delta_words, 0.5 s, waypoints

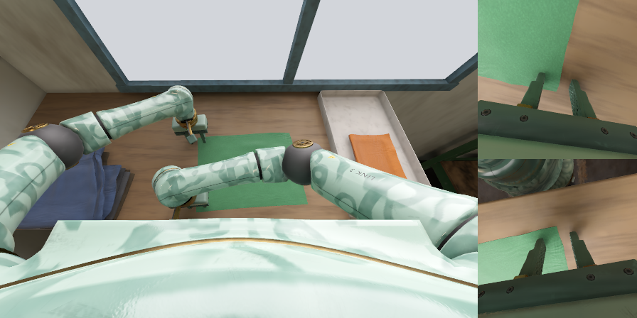R -139 592 121, 4 100 0, -100 4 -7, 40. L -162 592 370, 5 100 0, -100 5 -7, 40. Base. Head 0 64. Camera 1385, 0 90 44, 100 0 0

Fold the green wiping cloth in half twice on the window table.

R right 5 down 2 tipright 3 close 15 L right 5 down 2 tipright 2 close 16 B500500500
